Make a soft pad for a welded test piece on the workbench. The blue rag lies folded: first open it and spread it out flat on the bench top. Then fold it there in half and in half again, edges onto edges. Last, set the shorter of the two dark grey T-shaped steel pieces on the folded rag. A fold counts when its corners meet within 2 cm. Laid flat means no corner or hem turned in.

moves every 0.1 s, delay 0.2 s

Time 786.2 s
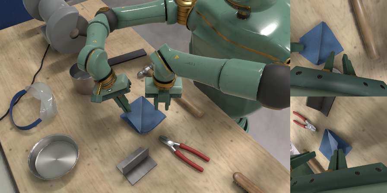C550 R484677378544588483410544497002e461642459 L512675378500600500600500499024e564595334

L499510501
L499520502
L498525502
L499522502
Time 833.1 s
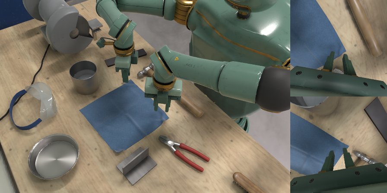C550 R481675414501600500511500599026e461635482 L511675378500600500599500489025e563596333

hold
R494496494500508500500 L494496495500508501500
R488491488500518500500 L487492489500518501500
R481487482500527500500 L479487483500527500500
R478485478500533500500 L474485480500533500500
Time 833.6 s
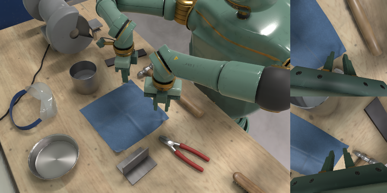C550 R479674413501600500518500598026e460635480 L510674376499600500598501481025e563598332

R475485476500536501500 L471485479500536500500
R473487476500537501500 L471487477499536501500
R470492476500537501500 L471492474499537501500
R468499477500537500500 L470499472500537501500
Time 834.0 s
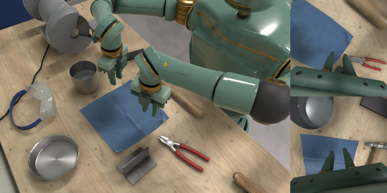C550 R469668403500600500562500579026e460632471 L499668368500600500578500438025e559606330

R464507478499536500500 L470507470500536501500
R462512479499536501500 L470512468499535501500
R463514480500535501500e503504478 L471513469499535501500
R466514482500532501500e504503479 L473513471499533501500
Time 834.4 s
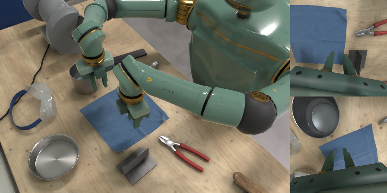C550 R455669393501600500593499536026e461634462 L486669355500600501536501407025e553618331

R472511486499525501500 L479511476499526502500
R480509490499518501500 L486508483499518502500
R490504495500510501500 L493504492499509501500
hold
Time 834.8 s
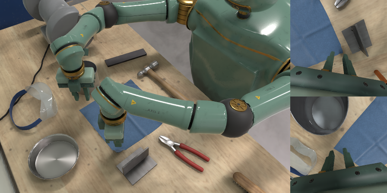C550 R442674386501600500600499495026e462635453 L476674344500600501494501400025e548626336

hold
R500499500499499501500
R500500500 L500499500
hold
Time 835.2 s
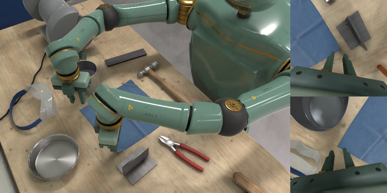C550 R440675385500600501599500489026e462635453 L475675343500600500489500401025e547627337

L500500501500500500489
L501506504
L503513506500500500486
L503519508
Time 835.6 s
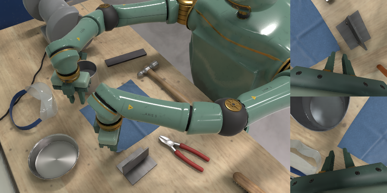C550 R440675385500600500599500490026e462635453 L475675343500600500490500401015e547627337

R501499500 L503522508
L502519504
L501515499
L500508498
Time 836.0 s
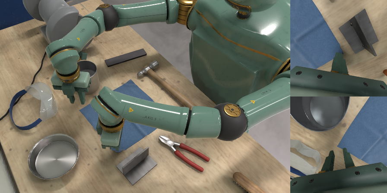C550 R440675385500600500599500490026e462635453 L476684346500600500489500401000e548632335

hold
hold
hold
hold
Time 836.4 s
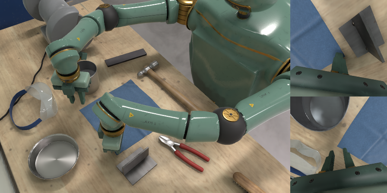C550 R440675385500600500599500490026e462635453 L476687345500600500490500401000e548633335

L501500500
L501501500
hold
L500501500
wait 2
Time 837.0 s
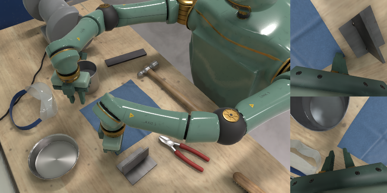C550 R440675385500600500599500490026e462635453 L476687345500600500490500401000e548633335

L501500501
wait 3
L500491499500500500514
L500482498500500500526
L500479496
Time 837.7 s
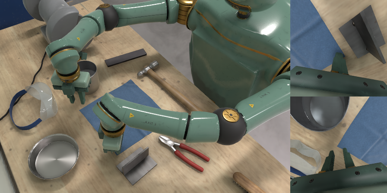C550 R440675385500600500599500490026e462635453 L476687345500600500490500401000e548633335

L501483495
L501490496
L501496499
hold
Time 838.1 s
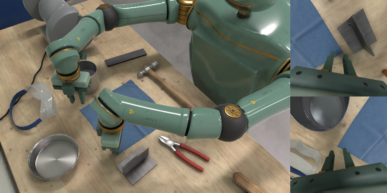C550 R440675385500600500599500490026e462635453 L476680343500600500490500401026e548629335

hold
R502505501 L500503500
R503512501 L500507500
R503519501 L500511500
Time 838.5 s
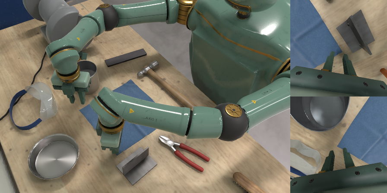C550 R441675385500600500599500490026e462636453 L476680343500600500490500401026e548630335

R503521501 L500513500
R503519501 L500512499
R503514501 L500508500
R502507501 L500504500
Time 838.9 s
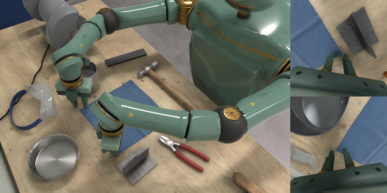C550 R442684386500600500599500490026e462641454 L476685343500600500489500401026e548632335

hold
hold
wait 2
R501501500 L501501501
R501502500
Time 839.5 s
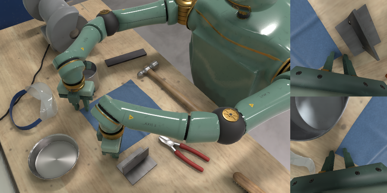C550 R442686386500600500599500490026e462643455 L476686343500600500490500401026e548633335

R501502500 L501502500
R500501501 L500501500
R500502501 L500502500
hold
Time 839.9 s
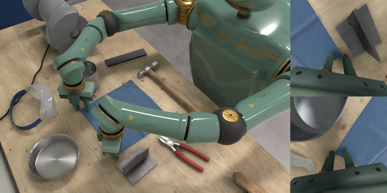C550 R442687386500600500599500490026e462643455 L476687343500600500490500401026e548634335

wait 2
L501500501
R501502500 L501501500
hold
L500501500
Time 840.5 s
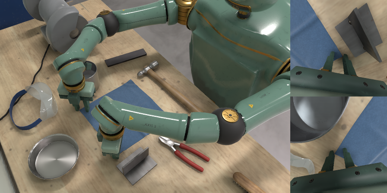C550 R442687386500600500599500490026e462643455 L476688343500600500490500401026e548634335

L500502500
hold
R500501501
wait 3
R500502500
hold
R502502500500500500490 L500501501499500500491
R503502500 L501501503
R505502500501500500490 L501501505500500500485
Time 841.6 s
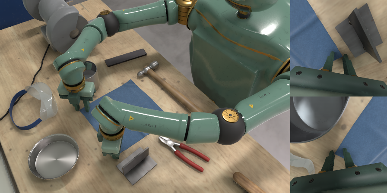C550 R442687386500600500599500490026e462643455 L476688343500600500490500401026e548634335

R505502500501500500493 L501502505
R506502500500500500493 L501502505500500500495
R505502500 L501502506500500500495
R504502500500500500495 L501502505
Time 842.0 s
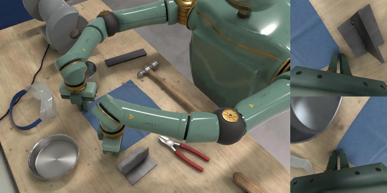C550 R444687386500600500599500490006e462644455 L476688345500600500490500401003e548634335

R503502500
hold
L500501501
hold
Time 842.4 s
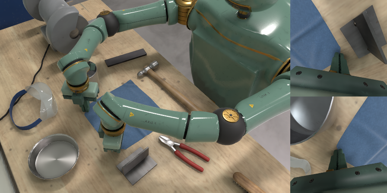C550 R445687385500600500599500490002e462644455 L476688346500600500490500401003e548634335

hold
R505493503501495500500 L504493505500506500500
R510484505501489500500 L508483509500512500500
R516475508500482500500 L512474513500518500500
R520471512500477499500 L517471517500523500500
R524470517500471499500 L523470520500530500500
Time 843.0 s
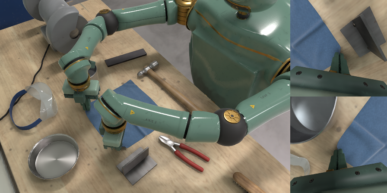C550 R448683387500600500600500500001e461640457 L478683348500600500478500402003e549631333

R529471521501466499500 L529472523500535500500
R532474524501462500500 L532475525500538500500
R533480526501460499500 L534482526500540499500
R532493526501459499500 L533493525500540499500
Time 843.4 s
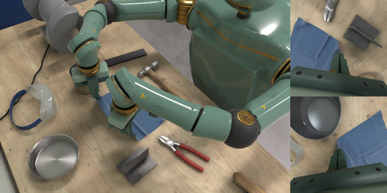C550 R458671394500600500590500543001e460632466 L488672357499600500438499421003e554626327

R532504525501459499500 L533504525500541499500
R532514524500460499500 L532514525500540499500
R530519524500461499500 L531520524500539499500
R525518520501468499500 L525519520500532499500
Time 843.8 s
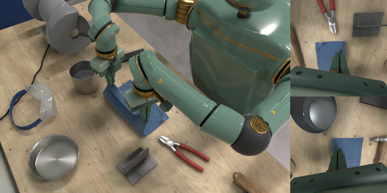C550 R471669405500600500552500586001e460631476 L501670367499600500405499468003e557629323

R519513514501476500500 L519514514500524500500e500521499
R511507508500487500500 L510508508500513500500
L504503503500505499500
hold
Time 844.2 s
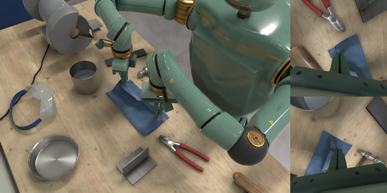C550 R481676412500600500512500599001e461633481 L510677375499600500400499509003e558638322

hold
hold
hold
hold
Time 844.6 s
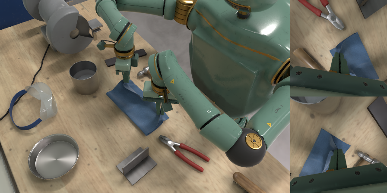C550 R481676412500600500511500599001e461633481 L511677375500600500401500511003e557637322

hold
R502504505 L502504502
R504508510 L504508505
R505510514 L506510507
R506511514 L507511507
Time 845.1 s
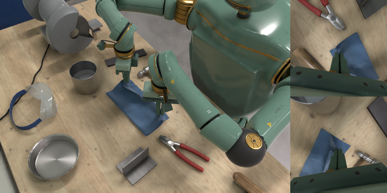C550 R481677414500600500511500599001e461635483 L511678375500600500401500511003e557639322

R506510513 L506510506
R505509511 L505509505
R503505508 L503505504
hold
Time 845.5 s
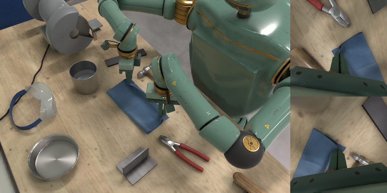C550 R483682419500600500511500599001e462637488 L513683378500600500401500511003e557642323

hold
R501500500501499500500
hold
R500499500500500500500
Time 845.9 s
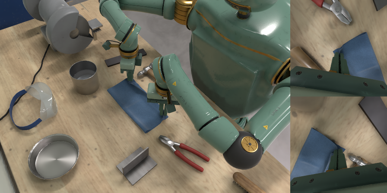C550 R484683420500600500511500599001e462637489 L514684379500600500401500511003e557642323

hold
R500499501500499500500
R501500501500492500500 L500501500
R500500502500483500500
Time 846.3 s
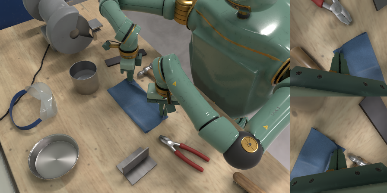C550 R484683420500600500511500599001e462637489 L514684379500600500401500511003e557642323

R500500503500473500500 L501502501
R500501504500467500500 L501502502
R500501504500464501500 L501502502
R500501503500463501500 L501502501
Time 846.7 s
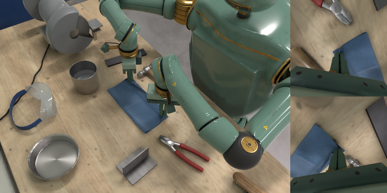C550 R484683421500600500482500598001e462636490 L514684379500600500401500511003e557643323

R500501503500463500500 L501502501
R499501503500465500500 L501502501
R499501502500471500500 L501502501
R500501502500478500500
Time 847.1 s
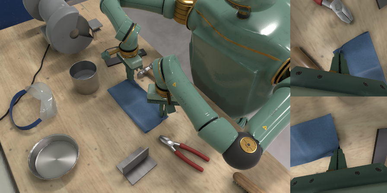C550 R484684422500600500435500576001e463634492 L514685379500600500401500511003e557643323

R500501501500488500500 L501501500
hold
hold
R501499500500500500500
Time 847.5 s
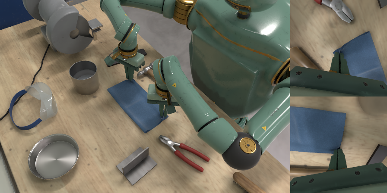C550 R483684423500600500417500556001e463634493 L514686380500600500401500511003e557644323

R501499500500500500514 L501499500500500500505
R501501500500500500506
R500502501 L500499500500500500508
R500502501500500500505
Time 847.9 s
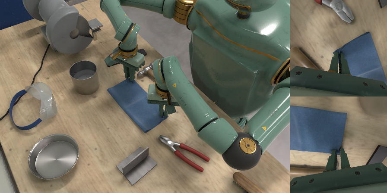C550 R483684423500600500417500556011e463634492 L514686379500600500401500511005e557644323

R500501500500500500509
R501500500 L501500501
R501499501 L502500501
R499499505 L508500500
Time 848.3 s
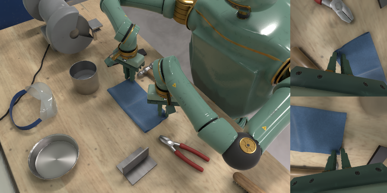C550 R483685423500600500417500556014e463634493 L514686379500600500401500511013e557644323

R497499509 L513499498
R497494508 L513494499
R498488504 L507488500
R498480494 L496479501
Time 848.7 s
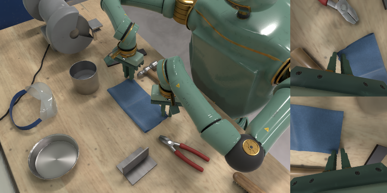C550 R482684425501600500417501556014e464634496 L518685379500600500401500511013e559643321

R498475486 L488474501e493483507
R499477484 L486477502
R499483488 L489483502
R499491494 L494491501
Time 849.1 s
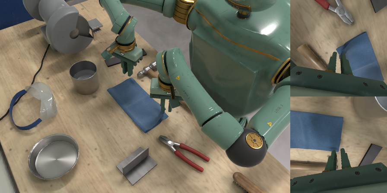C550 R481675421500600500417500556014e463629491 L514676379500600500401500511013e557636323

R500496498
L500499500
L501499500
R500500500500501500503 L501501500500500500495
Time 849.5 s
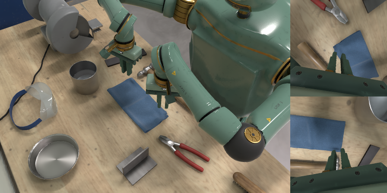C550 R481673420500600500417500556014e463628489 L513674380500600500401500511013e556634324

R496501499499505500500 L500510501
R492501496498510499508 L499520502500500500493
R488502494497515497500 L499526503
R486503492496518496500 L501527502
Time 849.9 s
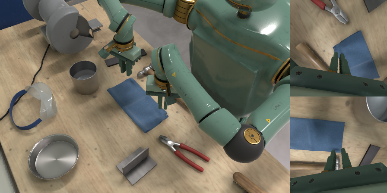C550 R479673419501600498421502561022e463629489 L513678380500600500401500511000e556637324

R487502493496517497500 L507519501
R491501495498513498500 L512510499
R496500497499507499500 L510503499
R499500499499502500505
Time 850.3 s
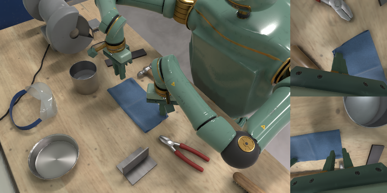C550 R474674416505600494438508578022e462632490 L515687380500600500401500511000e557644323

R500500500
R500500501500500500497
hold
R501499500
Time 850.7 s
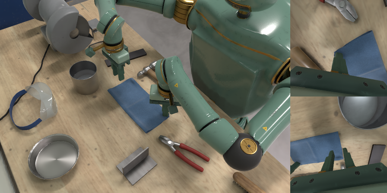C550 R474675416505600493439509579024e463632491 L516687380500600500401500511000e558644323

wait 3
L501500500
hold
L501501500
hold
hold
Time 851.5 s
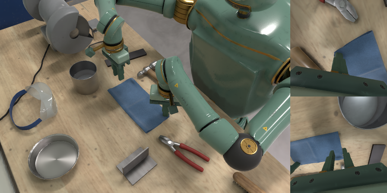C550 R474675415505600493439509579024e462632490 L516687380500600500401500511000e558644323

L500500501
hold
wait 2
L501491499
L502481497500501501500
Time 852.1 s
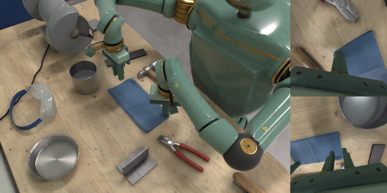C550 R474675415505600493439509579024e462632490 L516687380500600500401500511000e558644323

L505472488499504502500
L507466478498507502500
L508461469497510502500
L509459463497513503514e525477481
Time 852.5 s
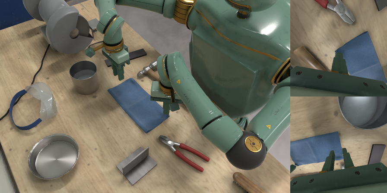C550 R474675416505600493439509579024e463632490 L517679377498600499401499515000e561636319

L511464457496515504508e530485479
L512471451495517504505e535488478
L513482446494518503500e540493477
L513490444494519503512e541501479
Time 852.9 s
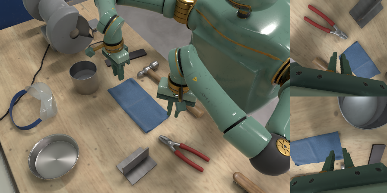C550 R474675416505600493439509579024e463632491 L521663361493600495406495533007e573628311

L514496443493519504500e543507481
L514497443492519504510e542511484
L513497447492517503500e537514488
L511497452493515502504e533511491
